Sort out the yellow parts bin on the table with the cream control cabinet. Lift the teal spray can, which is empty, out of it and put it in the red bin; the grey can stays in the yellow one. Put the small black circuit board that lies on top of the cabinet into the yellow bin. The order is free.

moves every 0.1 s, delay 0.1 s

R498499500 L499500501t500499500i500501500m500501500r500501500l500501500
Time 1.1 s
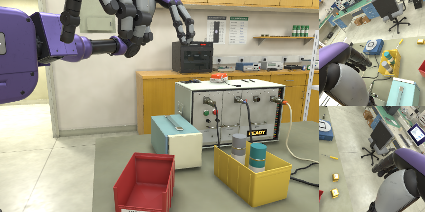C513 R471492374500600500585500448168t526482716i537682718m507683719r478684713l451681680e372446297 L503493513500600500415500552168t526518716i537318718m507317719r478316713l451319680e449496622

R499499501 L503503497t500491501i500509501m500509500r500509500l500506504
L508508492t500488501i500514501m500512500r500512500l500508504
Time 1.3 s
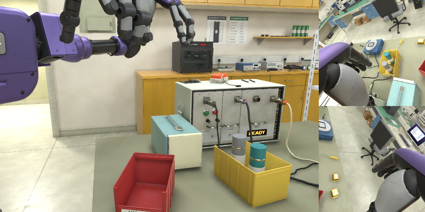C513 R471492375500600500585500448168t526482716i537682718m507683719r478684713l451681680e372446297 L504493512500600500415500552168t527516717i537321719m507319719r478319713l451322681e449496622

L515514486t500485501i500514500m500512500r500512500
L521518481t500487500i500511500m500512500r500512500
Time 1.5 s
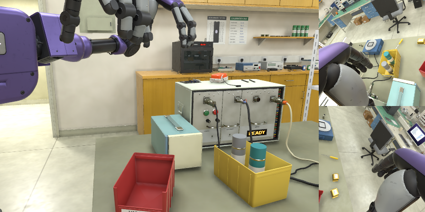C513 R471492375500600500585500448168t526482716i537682718m507683719r478684713l451681680e372446297 L508496509499600501415499552149t527506718i537332720m507329719r478328713l451327684e448492622

L525522477t500487500i500512500m500512500r500512500l500501501
L529525474t500487500i500513500m500512500r500512500l500502501
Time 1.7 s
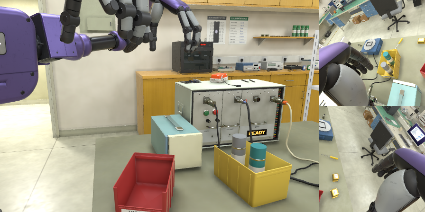C513 R471492375500600500585500448168t526482716i537682718m507683719r478684713l451681680e372446297 L513501504498600503415497553133t527497718i537339719m507337719r478336713l451327684e447484622

L531527472t500487500i500512500m500512500r500512500l501504502
L532528471t500488500i500512500m500512500r500512500l501507503
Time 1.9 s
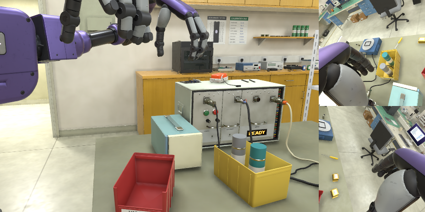C513 R471492375500600500585500448168t526482716i537682718m507683719r478684713l451681680e372446297 L520507497496600504415495553117t527489718i537348719m507344719r478343713l451330685e446473620

L533529471t500490500i500512500m500512500r500512500l500505502e512469482
L533529471t500490500i500505500m500512500r500512500l500507503e516475479
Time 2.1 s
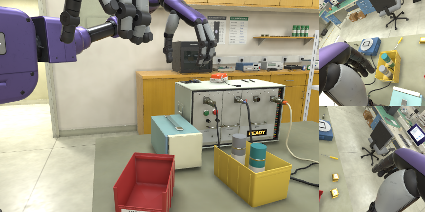C513 R471492374500600500585500448168t526482716i537682718m507683719r478684713l451681680e372446297 L528514490496600505415494553102t527482718i537356719m507352719r478351713l452334687e448462616

L533528471t500498500i500505500m500505500r500505500l500507503
L533528471t500498500i500503500m500505500r500505500l500514503
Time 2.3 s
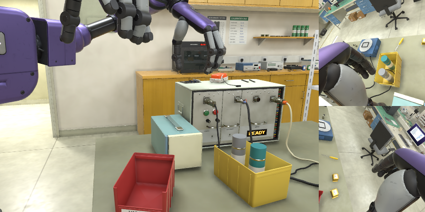C513 R471492375500600500585500448168t526482716i537682718m507683719r478684713l451681680e372446297 L536520484496600505415494553093t527477718i537358719m507358719r478358713l451338689e452455609

L533528471t500498500l500510502
L533528471l500511500
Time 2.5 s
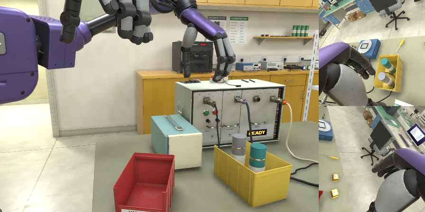C513 R471492374500600500585500448168t526482716i537682718m507683719r478684713l451681680e372446297 L543527477496600505415494553091t527478718i537361719m507360719r478359713l452348691e456448602

L534528471t500498500i500502500l500508500
L534528471t500494500i500505500m500502500
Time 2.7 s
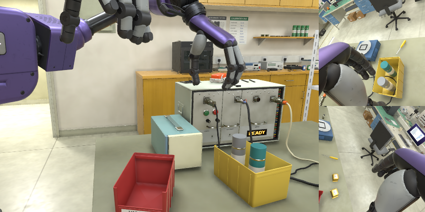C513 R471492375500600500585500448168t526482716i537682718m507683719r478684713l451681680e372446297 L551533470496600504415494553089t527476718i537361719m507360719r478360713l452354691e462444593

L533528470t500499500i500501500m500501500
L533528470i500498500
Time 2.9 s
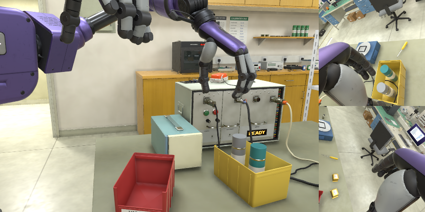C513 R471492374500600500585500448168t526482716i537682718m507683719r478684713l451681680e372446297 L559540463496600504415494553084t527473718i537364719m507362719r478360713l452356691e467441584

L533527471i500497500m500499500
L532526472
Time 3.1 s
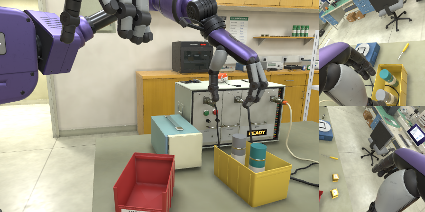C513 R471492374500600500585500448168t526482716i537682718m507683719r478684713l451681680e372446297 L566546456496600503415494553087t527474718i537361719m507361719r478360713l452356691e473441575

L529524474
L526521477
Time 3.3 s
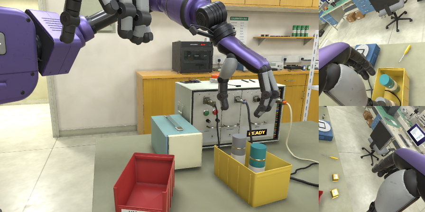C513 R471492374500600500585500448168t526482716i537682718m507683719r478684713l451681680e372446297 L573552450496600503415495553088t527475718i537361719m507361719r478360713l452356691e478442566

L522517481
L518514484
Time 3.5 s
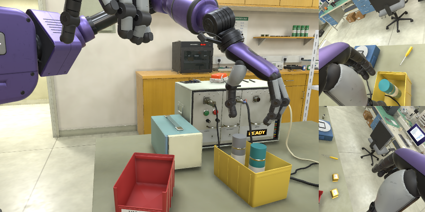C513 R471492374500600500585500448168t526482716i537682718m507683719r478684713l451681680e372446297 L578556446496600502415495553088t527475718i537361719m507361719r478360713l452356691e482444560

L515511488
L511508490
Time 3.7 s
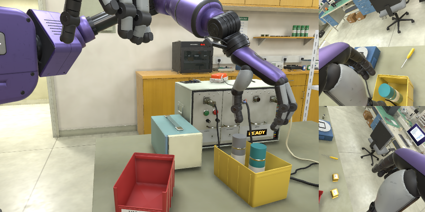C513 R471492374500600500585500448168t526482716i537682718m507683719r478684713l451681680e372446297 L582559443497600502415497553088t527475718i537361719m507361719r478360713l452356691e484445556

L506504494
hold
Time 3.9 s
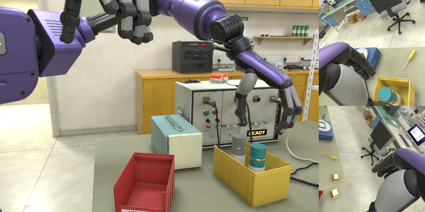C513 R471492374500600500585500448168t526482716i537682718m507683719r478684713l451681680e372446297 L584561441498600501415498552088t527475718i537361719m507361719r478360713l452356691e485446554

hold
hold
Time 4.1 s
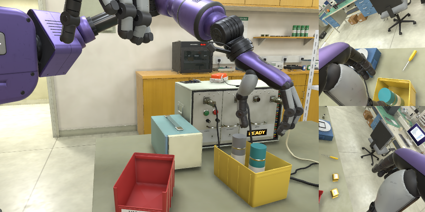C513 R471492375500600500585500448168t526482716i537682718m507683719r478684713l451681680e372446297 L584561441499600500415499552088t527475718i537361719m507361719r478360713l452356691e485446554

hold
hold
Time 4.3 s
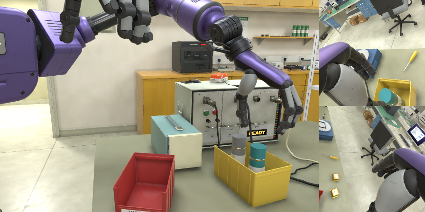C513 R471492375500600500585500448168t526482716i537682718m507683719r478684713l451681680e372446297 L584561441500600500415500552088t527475718i537361719m507361719r478360713l452356691e485445555

hold
L498498502
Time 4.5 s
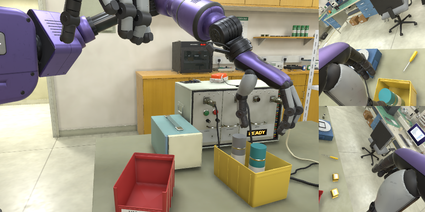C513 R471492374500600500585500448168t526482716i537682718m507683719r478684713l451681680e372446297 L584561441500600500415500552088t527475718i537361719m507361719r478360713l452356691e485445555

L497498502
hold
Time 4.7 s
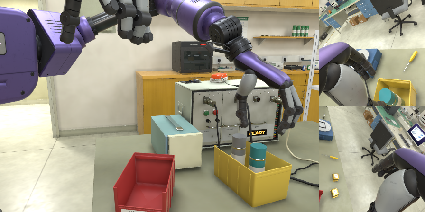C513 R471492375500600500585500448168t526482716i537682718m507683719r478684713l451681680e372446297 L584561441500600500415500552088t527475718i537361719m507361719r478360713l452356691e484445555

hold
hold
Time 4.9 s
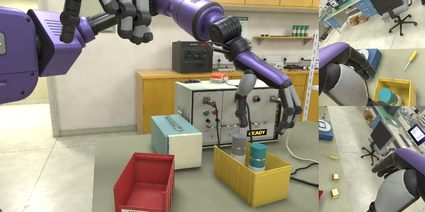C513 R471492375500600500585500448168t526482716i537682718m507683719r478684713l451681680e372446297 L584561441500600500415500552088t527475718i537361719m507361719r478360713l452356691e484445555

L499508501
L499519501
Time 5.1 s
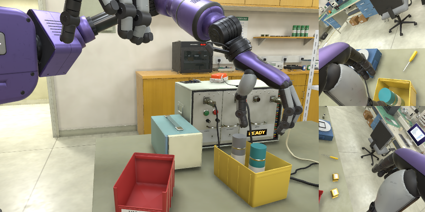C513 R471492375500600500585500448168t526482716i537682718m507683719r478684713l451681680e372446297 L584562441500600500415500552088t527475718i537361719m507361719r478360713l452356691e485446555

L498528501
L498530501
